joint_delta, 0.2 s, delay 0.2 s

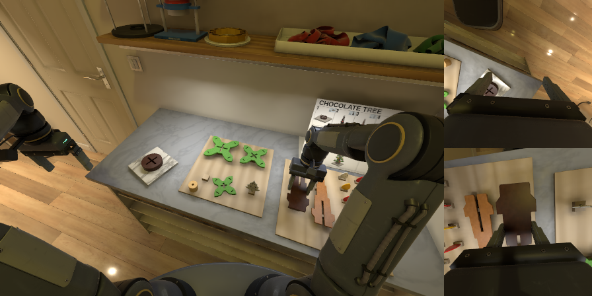R joints -12 27 -31 100 -6 66 10, 400 -305 940, -23 8 -97, 37 93 -1, 54. L joints 3 11 -26 78 -13 83 -28, 399 462 1103, 0 0 -100, 0 100 0, 110. Torso joints 505. Base. Camera 54 -2 1521, 70 -2 -71, -3 -100 0

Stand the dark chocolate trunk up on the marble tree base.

R387413475567412427640495 B500500500
